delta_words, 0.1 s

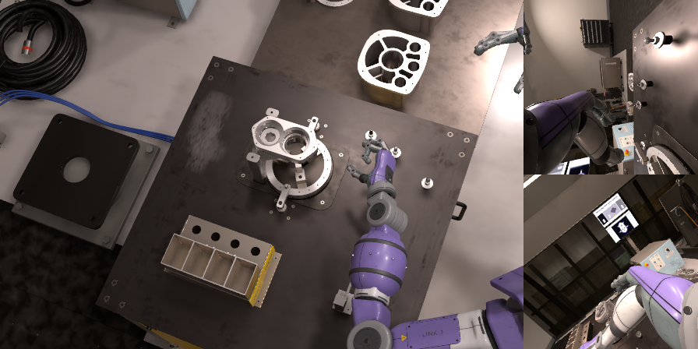R 335 1375 760, -79 27 -55, -59 -7 81, 96, tips 15 -12 123, 21 106 124, 4 106 125, -13 107 122. L 46 1634 679, -62 52 58, -64 9 -76, 50, tips 15 -14 124, 24 -79 125, 6 -79 125, -10 -40 66. Camera 1774, -11 92 37, 99 12 0

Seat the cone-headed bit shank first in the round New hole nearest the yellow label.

R down 1 tipaway 0 L right 11 down 13 away 29 tipnear 5 ccw 7 tipright 5 open 1t500500500i500500500m500500500r500500499
